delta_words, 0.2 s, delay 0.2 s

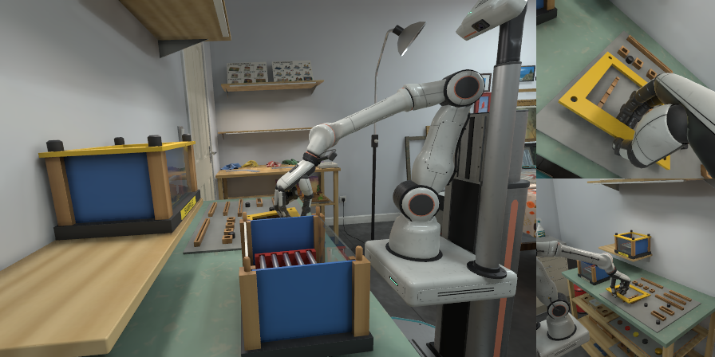R 85 298 883, 10 100 1, -99 10 -9, 25, tips 21 44 176, 33 91 178, 9 91 178, -14 58 82, -31 59 74. Base. Camera 342, -1 18 98, 100 5 0

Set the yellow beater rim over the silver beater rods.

R left 1 up 12 tipleft 1 close 15t502524492i498488496m499487495r499502497l500501498 B500500500
